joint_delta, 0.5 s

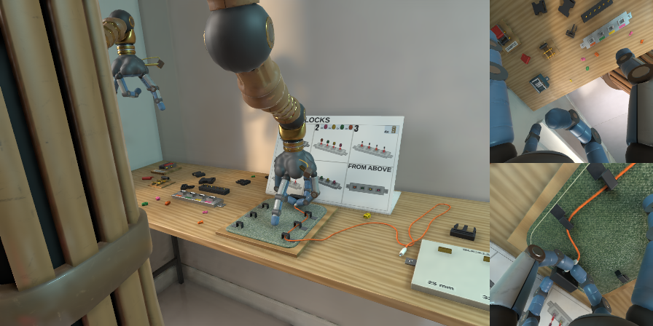R joints 6 4 -8 67 0 -68 -75, 548 -240 22, 5 -1 -100, 24 97 0, 0, tips 0 -9 163, 140 0 160, 1 10 163, -68 0 179. L joints 8 9 4 106 -1 -115 78, 577 341 344, 0 0 -100, 0 -100 0, 195, tips 0 110 179, 144 0 159, 0 -110 179, 26 0 114. Torso joints 726. Base. Camera -325 -431 419, 89 36 -27, 36 -93 -8

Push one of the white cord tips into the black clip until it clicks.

R500504500496501501500500t500509492i500500500m500486489r499500500 Lt500500500i502500499r500500500 B500500500
